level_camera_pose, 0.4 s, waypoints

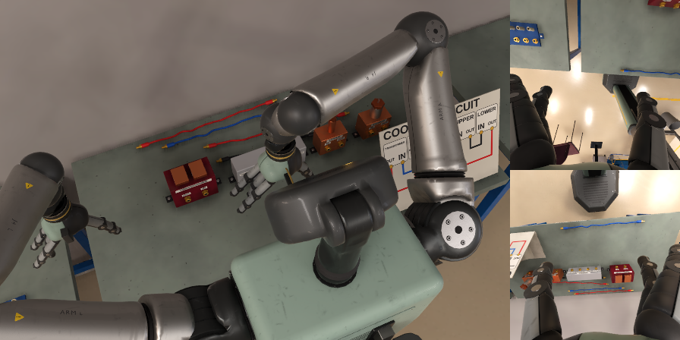R 22 923 547, 0 100 0, -93 0 -37, 126, tips 0 -76 145, 23 102 129, 0 74 147, -23 102 129. L -428 974 448, 0 100 0, 93 0 37, 126, tips 0 76 145, 23 -102 129, 0 -74 147, -23 -102 129. Base. Camera 1372, -3 84 54, 100 4 0
R505731387500600500407500463126t500500500i500500500m500500500r500500500 L393744362500600500593500537126t500500500i500500500m500500500r500500500 B500500500

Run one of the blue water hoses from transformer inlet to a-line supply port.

R506731387 L393744361500600500592500540126i500500499r500500499
